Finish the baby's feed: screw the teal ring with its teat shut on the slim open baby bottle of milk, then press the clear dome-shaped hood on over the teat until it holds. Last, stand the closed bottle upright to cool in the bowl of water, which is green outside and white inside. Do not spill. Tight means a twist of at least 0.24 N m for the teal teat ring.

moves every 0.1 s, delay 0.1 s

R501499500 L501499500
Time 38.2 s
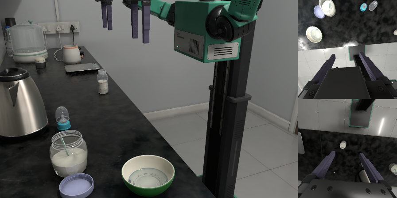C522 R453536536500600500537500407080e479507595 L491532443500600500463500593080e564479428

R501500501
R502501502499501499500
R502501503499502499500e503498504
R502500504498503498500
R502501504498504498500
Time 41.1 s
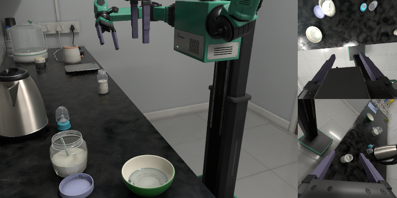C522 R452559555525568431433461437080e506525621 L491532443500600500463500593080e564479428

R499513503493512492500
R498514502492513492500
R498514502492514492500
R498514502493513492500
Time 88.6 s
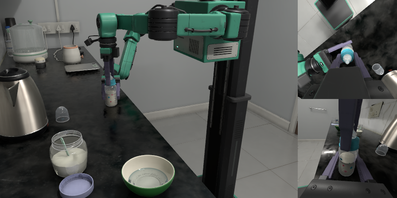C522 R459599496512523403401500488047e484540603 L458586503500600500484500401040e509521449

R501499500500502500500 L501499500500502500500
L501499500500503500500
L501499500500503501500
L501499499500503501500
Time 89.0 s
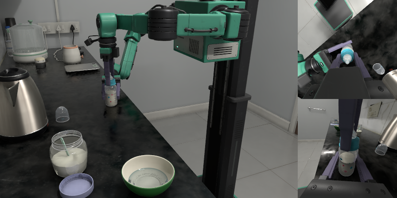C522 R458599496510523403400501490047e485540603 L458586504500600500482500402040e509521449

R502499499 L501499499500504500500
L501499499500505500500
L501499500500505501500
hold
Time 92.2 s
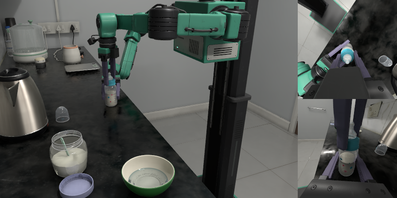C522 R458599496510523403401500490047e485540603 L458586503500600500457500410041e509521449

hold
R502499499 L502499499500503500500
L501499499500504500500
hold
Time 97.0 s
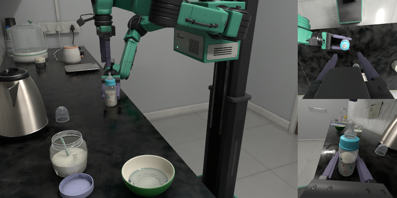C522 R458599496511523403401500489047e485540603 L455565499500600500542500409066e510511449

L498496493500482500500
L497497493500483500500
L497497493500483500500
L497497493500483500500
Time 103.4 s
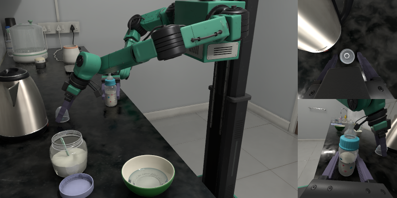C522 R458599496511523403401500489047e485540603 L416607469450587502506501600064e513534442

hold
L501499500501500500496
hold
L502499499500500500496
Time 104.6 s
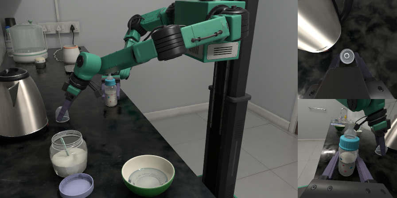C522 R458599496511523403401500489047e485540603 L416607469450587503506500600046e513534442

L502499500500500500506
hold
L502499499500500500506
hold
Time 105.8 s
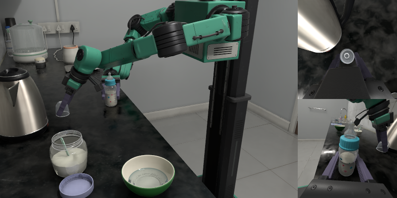C522 R458599496511523403401500489047e485540603 L416601470450587503506500600046e514531440

L511469506e504482493
Re499500499 L514470507
R501499500500501500500 L515471509e505484493
L517474510
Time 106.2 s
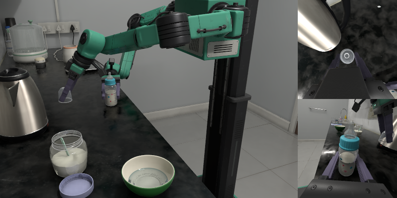C522 R458599496511523403401500489047e484539602 L420588473450587503506500600046e516524436

R501499500 L517473511
L518476513
L519477515
L521478516
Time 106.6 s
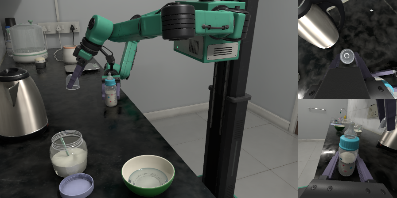C522 R458599496510523403401500489047e485540603 L427577478450587503506500600046e518518433

L522480517
L523482519e502487500
L524484520
L524487520
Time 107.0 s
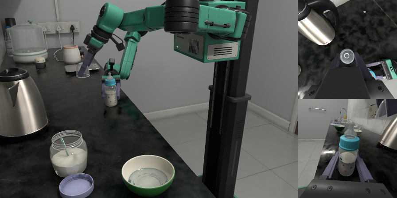C522 R458599496510523403401500489047e485540603 L436568485450587502506500600046e520513432

L524490520
L526494521
L526498520
L524502518e498496504
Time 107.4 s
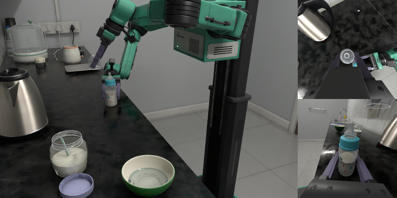C522 R458599496510523403401500490047e485540603 L446564494450587503506500600046e520510432

L520505516
L516507513
L513507510
L510506506
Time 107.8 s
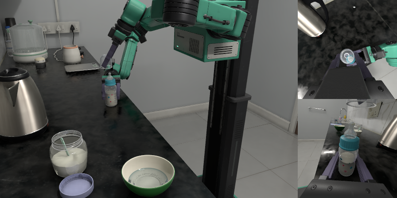C522 R458599496510523403401500490047e485540603 L455566502450587502505500600046e519509434

L507505503
hold
hold
hold
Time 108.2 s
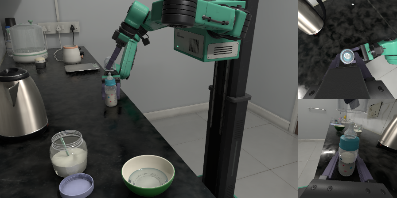C522 R458599496510523403401500490047e485540603 L457569504450587503506500600046e518510435

L501502500
L500506500
L500509500
L500512500
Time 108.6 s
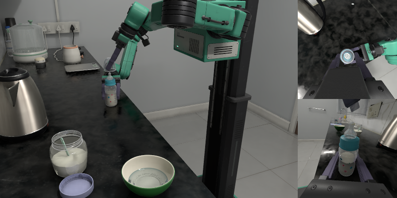C522 R458599496510523403401500490047e485540603 L457570504450587502506500600046e518511435

L500513500
L501513500
L502511500
L501507500
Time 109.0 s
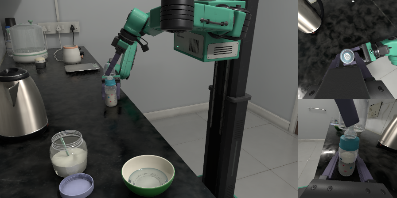C522 R458599496510523403401500490047e485540603 L457576504451587502506500600046e517514435

L501503499
L501501499
hold
hold
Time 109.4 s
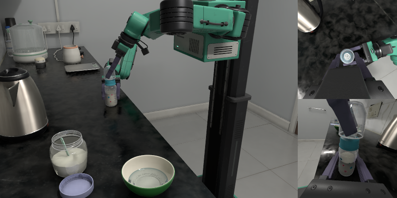C522 R458599496510523403401500490047e485540603 L456578504450587503506500600046e517515435

hold
L502500499
L502501499
L502501498
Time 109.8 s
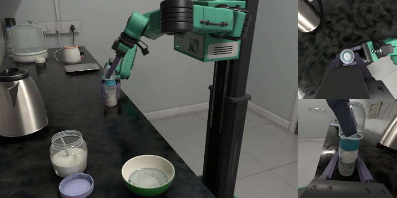C522 R458599496510523403401500490047e485540603 L456578504450587503506500600046e517515435

L502501499
L502501499
L502501500e500498501
L502501500
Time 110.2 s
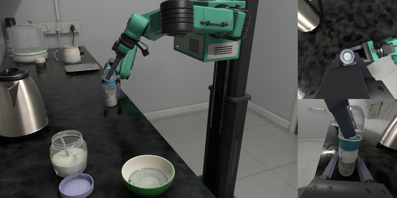C522 R458599496510523403401500490047e485540603 L457579504450587503506500600046e517516435

L502501500
L502501499
L502502499
L501502499
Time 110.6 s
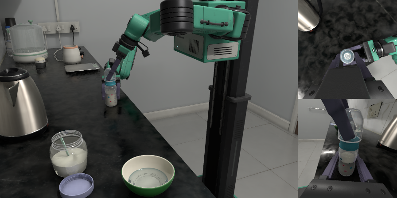C522 R458599496510523403401500490047e485540603 L457580504450587503506500600046e517515435

L500502500
L501501500
L501501500
L502501499
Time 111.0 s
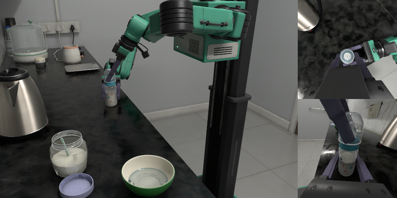C522 R458599496510523403401500490047e485540603 L457581504450587503506500600046e517516435

L502501499
L502502499
L502502500
L502502500
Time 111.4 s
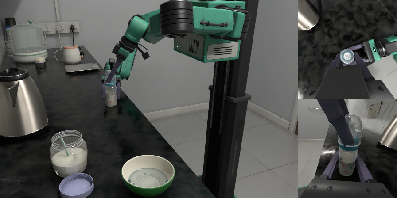C522 R458599496510523403401500490047e485540603 L457582504450587503506500600046e517517435

L502502500
L502502500
L501502500
L501502500
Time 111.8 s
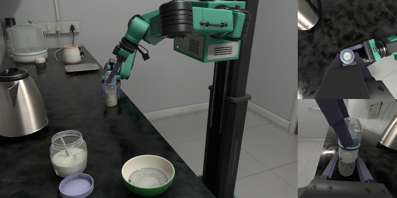C522 R458599496510523403401500490047e485540603 L457583504450587502506500600046e517517435

L501503500
L501499500
hold
hold
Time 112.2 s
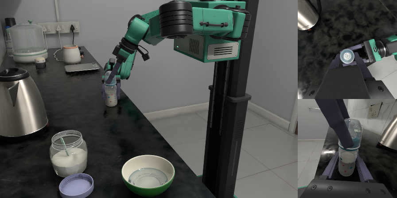C522 R459599496510523403401500490047e485540603 L457583504450587502506500600046e516517435

hold
hold
hold
hold
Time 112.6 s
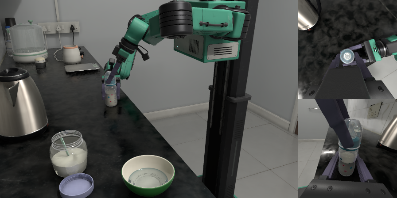C522 R458599496510523403401500490047e485540603 L457583504450587502506500600046e516517435

L502499499
hold
L502498499
hold
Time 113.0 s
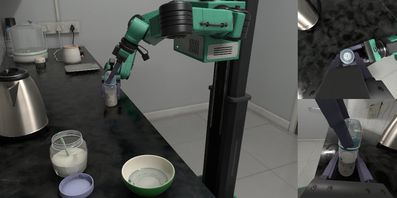C522 R459599496510523403401500490047e485540603 L457583504450587503506500600046e517517435

hold
hold
L502498500
hold
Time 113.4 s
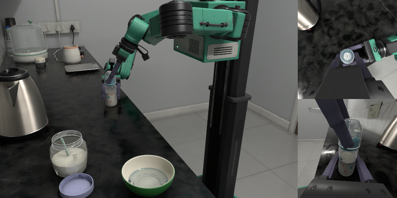C522 R459599496510523403401500489047e485540603 L457583504450587503506500600046e517517435

hold
hold
hold
hold
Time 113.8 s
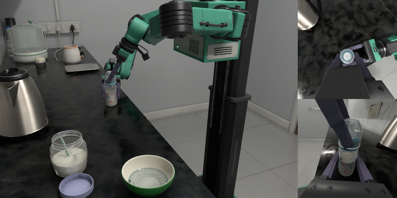C522 R458599496510523403401500490047e485540603 L457583504450587503506500600046e517517435

hold
hold
hold
L501499499
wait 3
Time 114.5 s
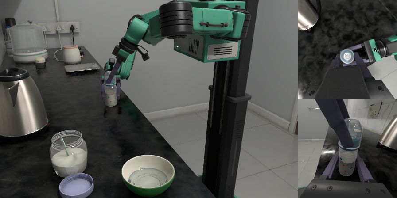C522 R458599496510523403401500490047e485540603 L457583504450587503506500600046e517517435

hold
hold
L501499500
hold
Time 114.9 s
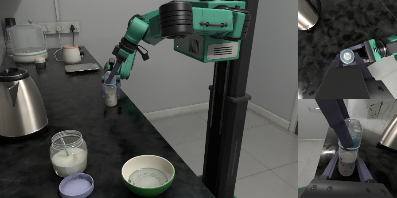C522 R458599496510523403401500490047e485540603 L457583504450587503506500600046e517517435

L502499500500500500524
L502499499
hold
hold
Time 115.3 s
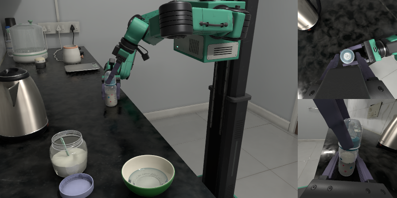C522 R458599496510523403401500490047e485540603 L457583504451587503506500600068e517517435

hold
hold
R501499500500500500533
hold
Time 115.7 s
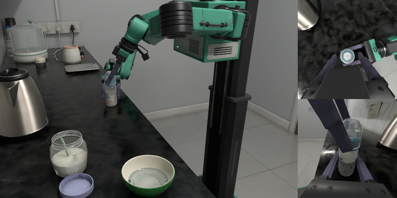C522 R458599496510523403401500490047e485540603 L457583504451587503506500600070e517517435

hold
hold
hold
R501499504
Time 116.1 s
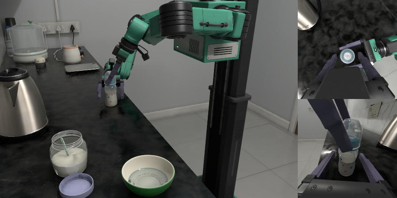C522 R458599496510523403401500490080e485540603 L457583504451587503506500600070e517517435

R501498510
R500497518 L501499500
R500496524
R499494528
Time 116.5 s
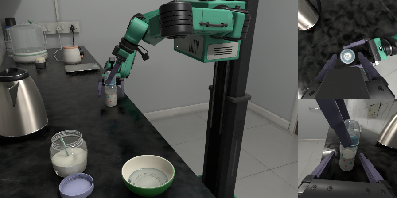C522 R458598502510523403401500490080e486539606 L457583504451587503506500600070e517517435

R499492529
R498489529
R498487527
R499486526
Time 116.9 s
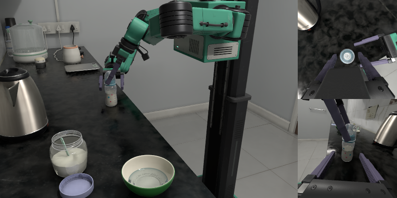C522 R457595515510523403400500490080e492535612 L457583504451587503506500600070e517517435

R499483525
R499481523
R499481520
R499485513
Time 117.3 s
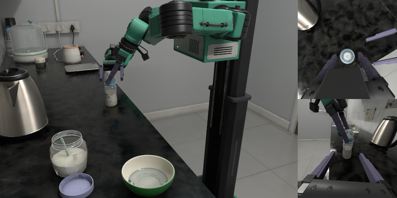C522 R456588526510524403401500490080e499531617 L457583504451587503506500600070e517517435

R500490507
hold
hold
R501499499
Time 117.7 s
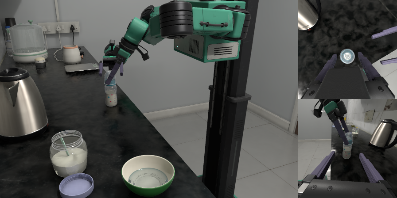C522 R455584529510523403401500490080e502530619 L457583504451587503506500600070e517517435

hold
hold
L502500499500500501500
L502503499500500502500
L501508499501500504500
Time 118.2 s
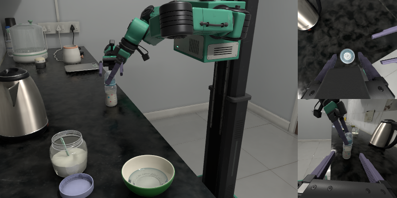C522 R455584529510523403401500490080e501530619 L457583504450586503506500600070e517518435

L500513499501500505500
L499516500500500505500
L499517500500500505503
L500516500501500505500
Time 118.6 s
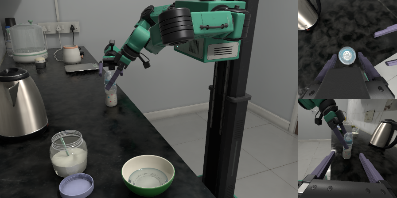C522 R455584529510523403401500490080e501530619 L456590504444583503506500600070e517522435

L500515500501500505500
L500515500501500506497
L500515500500500505500e499510502
L500511500500500504500
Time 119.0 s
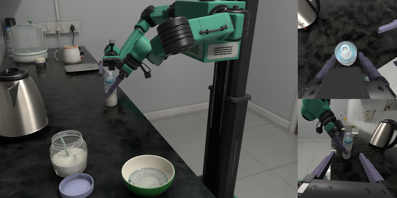C522 R455584529510523403401500490080e501530619 L456597504438578504505500600073e517528435

L500506500
hold
hold
hold
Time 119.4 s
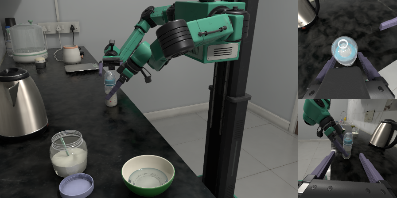C522 R455584529510523403401500490080e502530619 L455599504436577503505500600070e516530435

L501499500500500501503
hold
L502500499500500500500
L502499499500500500497
L501499499500500500495
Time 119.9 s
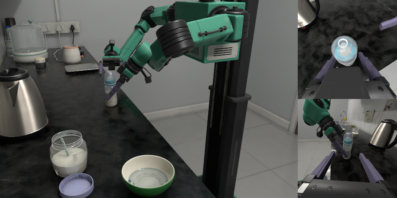C522 R455584529510523403401500490080e502530619 L455599504436577503505500600073e516530435

hold
L501499500500500500495
hold
L501499500500500500495
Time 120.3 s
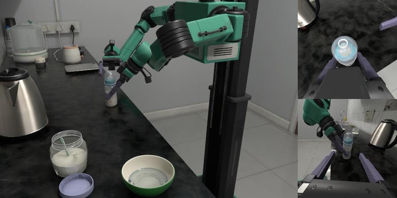C522 R455584529510523403401500490080e502530619 L455599504436577503505500600064e516530435

hold
L501499499500500500495
hold
L502499499501500500495
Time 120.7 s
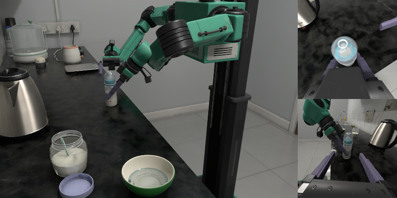C522 R455584529510523403401500490080e502530619 L455599504436577503505500600054e516530435

hold
L501500500500500500495
L501500500
hold
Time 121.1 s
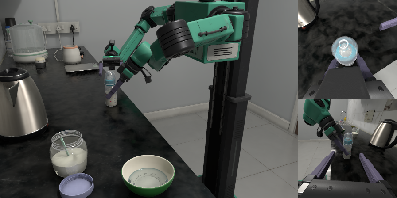C522 R455584529510523403401500490080e502530619 L455599504436577504505500600049e517530435

hold
L501498499
L500495498
L500491498
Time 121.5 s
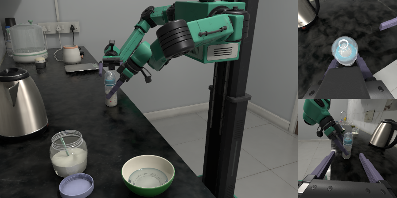C522 R455584529510523403401500490080e502530619 L455599504436577504505500600048e517530435

L502489497500500501500
L503486494
L504484491
L504484489
